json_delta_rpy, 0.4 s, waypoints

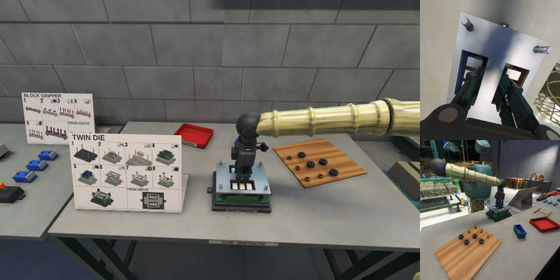R 614 -133 110, 0 0 -100, -100 5 0, 33. Base. Camera 138 -2 658, 79 -1 -62, -1 -100 0

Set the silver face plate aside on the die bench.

{"arm": {"position": {"x": -0.1, "y": 0.6, "z": 38.7}, "rotation": {"roll": 0.0, "pitch": -0.1, "yaw": 0.0}, "grip": 0.13}}
